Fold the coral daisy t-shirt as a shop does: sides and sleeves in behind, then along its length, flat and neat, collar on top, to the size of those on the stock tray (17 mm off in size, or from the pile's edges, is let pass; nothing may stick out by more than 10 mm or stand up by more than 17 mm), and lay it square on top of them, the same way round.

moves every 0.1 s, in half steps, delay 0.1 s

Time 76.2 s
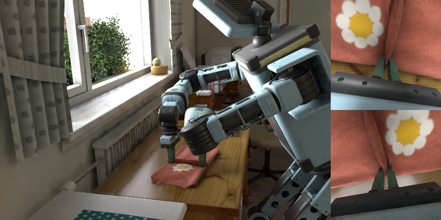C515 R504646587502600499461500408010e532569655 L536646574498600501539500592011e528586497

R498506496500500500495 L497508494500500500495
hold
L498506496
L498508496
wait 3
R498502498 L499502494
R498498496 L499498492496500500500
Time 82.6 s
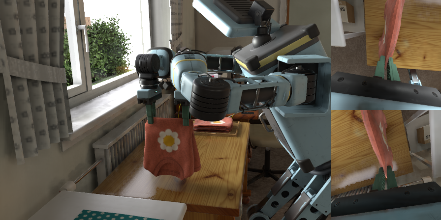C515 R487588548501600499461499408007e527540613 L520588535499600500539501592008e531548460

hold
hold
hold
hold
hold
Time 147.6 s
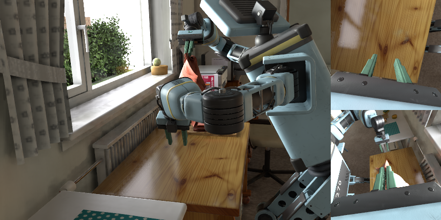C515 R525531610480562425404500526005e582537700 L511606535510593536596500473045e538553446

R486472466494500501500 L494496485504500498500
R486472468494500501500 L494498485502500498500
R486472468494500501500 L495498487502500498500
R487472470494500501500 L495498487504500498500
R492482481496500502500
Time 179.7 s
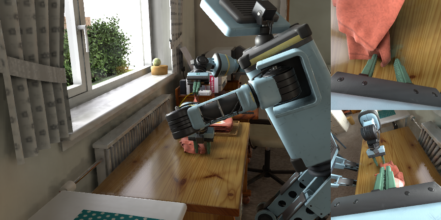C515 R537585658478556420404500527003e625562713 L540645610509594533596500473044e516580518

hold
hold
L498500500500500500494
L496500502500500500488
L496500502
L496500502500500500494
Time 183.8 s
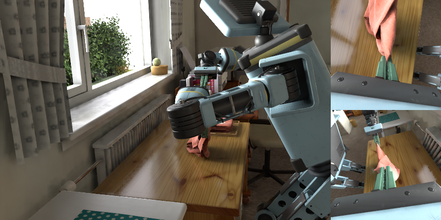C515 R546576653478554419404500526003e633556713 L539614578514586548596500473003e518564476

R513484491498500500500 L489444454506500497500e532468437
R511482491 L485438460506500497500
R509480491498500502500 L480434461508500497500
R509482489 L480436461508500497500
R509482489498500500500 L482436462506500499500
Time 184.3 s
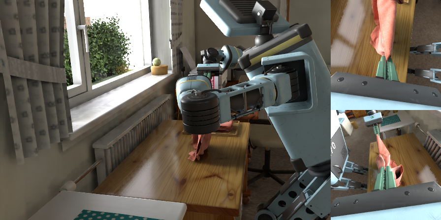C515 R549572650477552418404500527003e636553713 L536598566515582555596500474003e526556459

R509480491 L482436462506500499500
R509480491498500500500 L480434461508500497500
R509480489 L480434461508500497500
R509480489498500502500 L480434461508500499500
R509480491 L482436462506500499500
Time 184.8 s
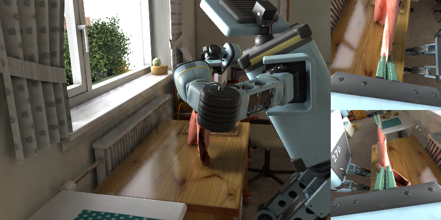C515 R552567647477551417404500527003e638552713 L531580555516578560597500474003e536551448

R509480491 L482436462506502497500e529482475
R509482491498500500500 L482438466506502497500e524480481
L488462478504500498500e516490488
L495488491
R500500500
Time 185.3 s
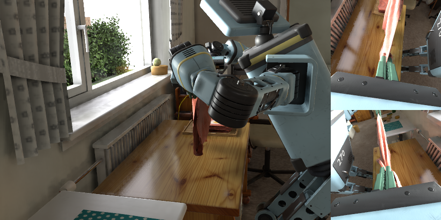C515 R554562645476550416404500527003e639550713 L527565546518574564596500473003e543546442

hold
L500500500
R502500502
hold
hold
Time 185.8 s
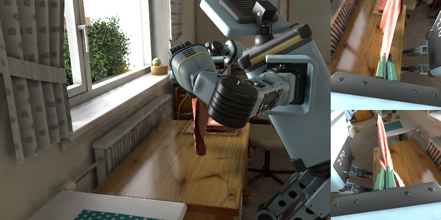C515 R554562645477549416404500527003e639551713 L527565546518574564596500473003e543547442

hold
hold
hold
hold
hold
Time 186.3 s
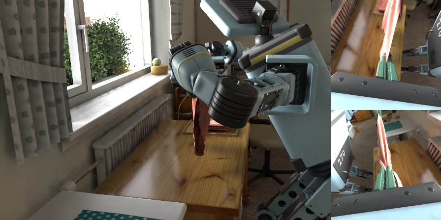C515 R554562645477549416404500527003e639550713 L527565546518574564596500473003e543547442

hold
hold
hold
hold
hold
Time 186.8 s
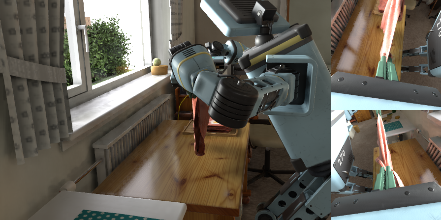C515 R554562645477549416404500527003e639550713 L527565546518574564596500473003e543547442

hold
hold
hold
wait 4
R502500498 L502498498
R509498491501500494500 L509496491499500494500
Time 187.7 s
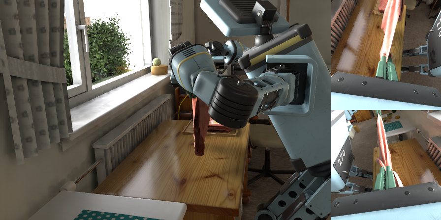C515 R554562645477549416404500527003e639550713 L527565546518574564596500473003e543547442

R516498484499498488500 L516492482497500490500
R521496478500498486500 L521490478497500488500
R521496478500500486500 L521490478498500486500
R523496479500500486500 L521492478496500485500
R523496479500498486500 L520492480496500485500
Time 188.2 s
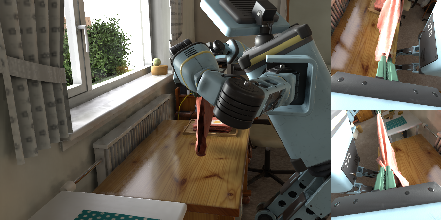C515 R559561640482551416404511527003e638551713 L531563541525574563596489474003e546546440

R521496478500498486500 L522490481495500487500
R518500480500500486500 L518494482497500488500
R503512490503500492500 L503510490497502496500
R486526500506498501500 L486526500496502502500
R477534507508498503500 L477534505495500505500
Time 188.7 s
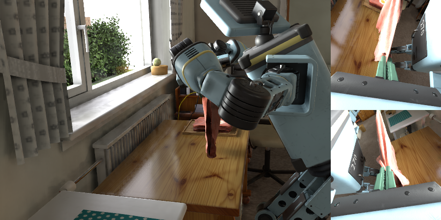C515 R562563635488553416405519526003e636552713 L535563538531574560595481474003e548547438

R477536507507498505500 L475534507495500507500
R479536508507500505500 L477534505495502509500
R477536507509500505500 L475536505495502509500
R465544510511500505500 L465544510495500509500
R452552512513498506500 L452554512495500511500
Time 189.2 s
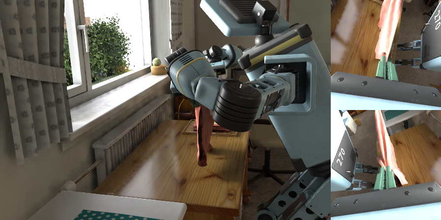C515 R555572637486559420404513526003e631556713 L528573539527578556595487473003e545549441

R446558514513500506500e458526497 L446558514495500511500
R446558514515500506500 L446556514495500511500e476508519
R448556514515500506500 L448556514493500511500e473506523
R448556516515500506500 L446556514492500513500
R448558516513500508500 L446558514492500513500
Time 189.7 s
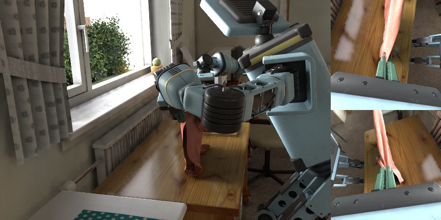C515 R541588641484567428404506526003e620564712 L514588543519584551596494473003e538552446

R448558514513500508500 L446556514494500513500
R446556514515500508500 L446556514494498513500
R444556515517500508500 L444556513494498513500
R444556515519502508500 L444558513494498515500
R444558515517502508500 L444556515494498515500e476516529
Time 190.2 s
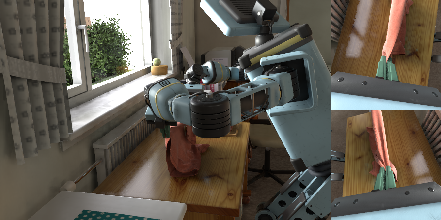C515 R526604645480575437404496526003e609571709 L499604547509588546596504473003e531557453

R444556515517502508500 L444556515494498515500e476512529
R446558516517502508500 L442556515494498515500
R444556515517502510500 L444556513494500515500
R444556515517502510500 L444556513494500513500
R446552514517504508500 L444552513494498515500
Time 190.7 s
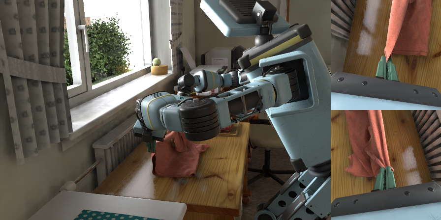C515 R511619649473582450405485526003e599578704 L484619552497591542595515473003e525562462

R448548514517504508500 L446548514494496515500
R448546514517504510500e470508480 L448544514494496515500
R448546516515504510500 L448544514494496515500
R448544516515504510500 L446544514496498516500
R448544514515504510500 L448544514496498516500
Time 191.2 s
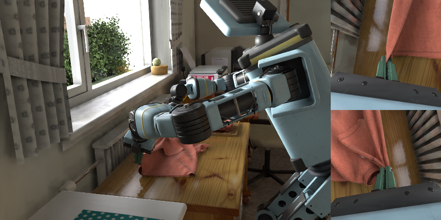C515 R497632653466586463407474525003e590582698 L470632556484592536593526474003e520567471

R452538512515504510500 L452538512496496514500
R458532511513504510500 L458532511497496512500e488510531
R460530511511504507500 L461530509499498512500e491508527
R465526510511502507500 L463524510499498510500
R477516505507502505500 L477516505499498506500
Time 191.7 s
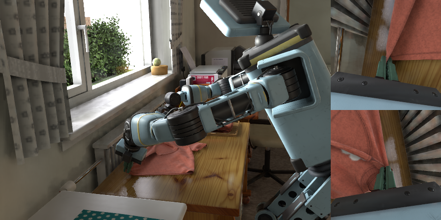C515 R485642657459587474410464524003e582586692 L458642559473590534590536475003e517571480

hold
hold
hold
hold
hold
R500500500500500500514 L500498500500500500514
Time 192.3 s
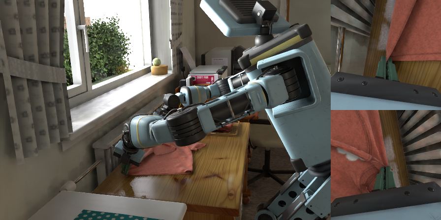C515 R483643657457587476411462524003e581586690 L456644559471590533589537476003e517573483

R500498500500502500525 L500496498500502500525
R500494502 L498492498
R502488504500500498514 L500488496498500500515
R507472505505502495500 L505474495494498497500
R511458505509504491508 L509462493491498495509
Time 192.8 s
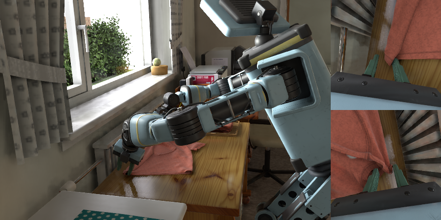C515 R484641658458588477410463525037e581586690 L457641559472590532590537475036e517572482

R514452504510504487500 L509454493491496495500
R516452504510504487500 L515456494489496493500
R527458495508504487500 L533458496489498491500
R538462486508502485500 L557462499491500491500
R545466481506500485500e499474510 L566464500491498491500
